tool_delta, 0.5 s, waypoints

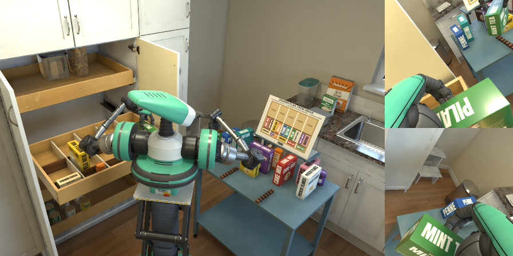R 161 1030 1697, 1 100 0, 12 0 99, 43, tips 15 18 124, 23 76 125, 6 76 125, -10 43 56, -22 42 51. L -246 995 1705, 10 99 -10, -73 0 -69, 46, tips 15 -14 125, 24 -75 126, 7 -76 126, -10 -43 56, -22 -41 51. Base. Camera 2153, 2 50 86, 100 -4 0

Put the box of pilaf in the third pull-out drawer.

R500500500500500500486t505542485i498477494m499479493r500500500l500500500 L333573496498500501485t505456485i497523494m499522493r500500500l500500500 B500500499
